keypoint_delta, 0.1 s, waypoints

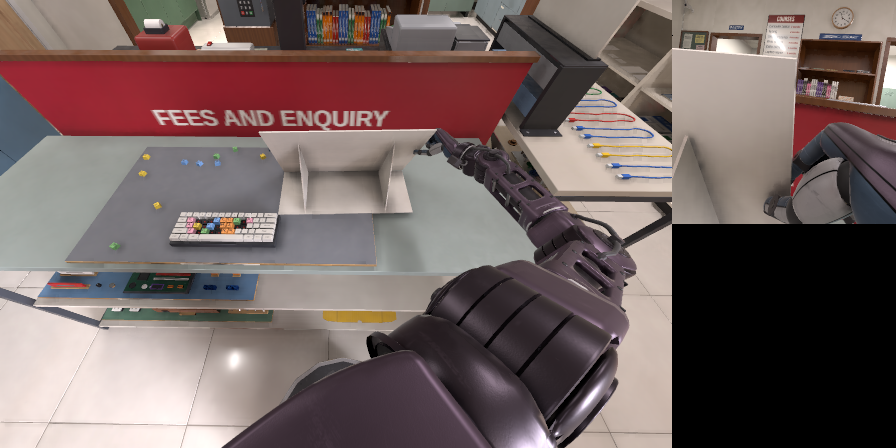R 227 442 577, -64 66 38, 1 -50 87, 0, tips 12 31 105, 14 46 105, 5 37 53, -8 35 48, -18 35 43. Base. Head -34 54. Camera 623, 0 81 58, 100 0 0

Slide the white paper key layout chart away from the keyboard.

R500500500501511480501490519t500480499i499520499m500499504r500499504l500499503 B500500500 E502500
